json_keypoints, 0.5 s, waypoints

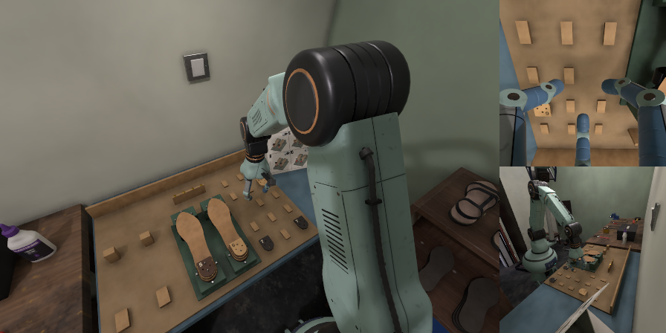R 451 -100 112, -2 0 -100, 49 87 0, 55, tips 0 -36 147, 31 18 146, -30 18 146. Base. Camera 43 167 676, 63 -38 -68, -52 -86 0
{"arm": {"points": [453.5, -100.4, 232.0, 433.1, -132.6, 112.2, 469.6, -67.2, 111.8], "thumb": [0.0, -35.6, 146.9], "index": [30.9, 17.6, 146.4], "middle": [-30.3, 18.0, 146.2]}, "base": [0.0, 0.0, 0.000]}

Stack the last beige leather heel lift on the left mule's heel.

{"arm": {"points": [541.7, -192.8, 178.8, 522.4, -224.5, 58.7, 559.5, -159.3, 59.0], "thumb": [0.0, -35.4, 146.8], "index": [30.8, 17.7, 146.3], "middle": [-30.6, 18.2, 146.2]}, "base": [-0.1, 0.0, 0.000]}
